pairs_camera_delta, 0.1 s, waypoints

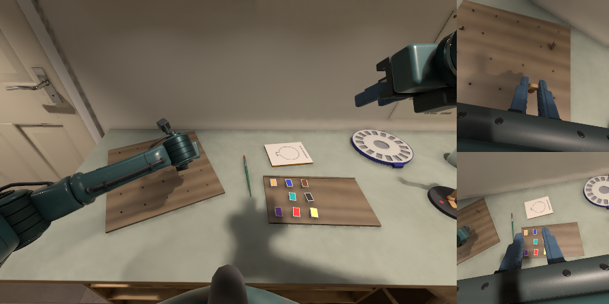R 243 -89 340, -6 7 100, 100 -6 7, 31. L -162 17 653, -26 10 96, 93 -24 28, 16. Base. Head 0 41. Camera 548, 0 -75 -66

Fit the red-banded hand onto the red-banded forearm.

R: position x=-1 y=-1 z=+0 rotation rx=-0.1 ry=+0.1 rz=+0.0 | L: position x=-3 y=-22 z=-44 rotation rx=+0.1 ry=+4.4 rz=+3.8 grip=-15 | base forward=+0 left=+0 turn_left=+0.0 | head pan=+0.7 tilt=-0.1
